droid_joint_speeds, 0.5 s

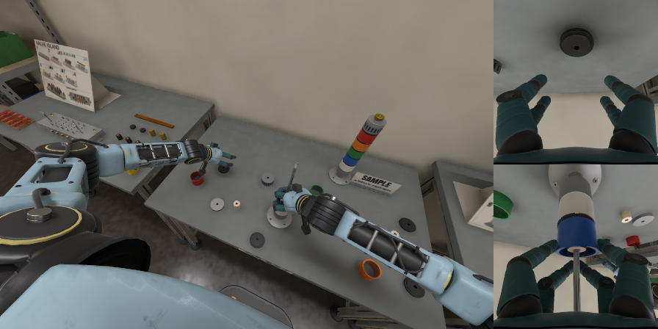R joints 51 30 -84 110 24 -55 -43, 461 45 156, 50 46 -73, -67 74 1, 49, tips 18 -31 130, 19 35 131, -19 5 131, -19 -5 131. L joints 49 62 -82 84 42 -21 -50, 584 352 85, 67 -12 -73, 17 98 0, 80, tips 18 48 131, 19 -48 131, -19 -48 131, -19 47 131. Torso joints 753. Base. Camera 123 32 708, 57 26 -78, 41 -91 0

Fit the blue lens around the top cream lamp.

[0.00, 0.01, 0.00, 0.01, 0.00, 0.00, 0.00, 0.26, 0.000, -0.068, 0.005, 0.000, 0.084, 0.008, 0.000, 0.108, 0.023, 0.000, -0.108, 0.023, 0.00, 0.00, 0.00, 0.00, 0.00, 0.00, 0.00, 0.28, 0.000, 0.000, 0.000, 0.000, 0.000, 0.000, 0.000, 0.000, 0.000, 0.000, 0.000, 0.000, 0.000, 0.000, 0.000, 0.000]
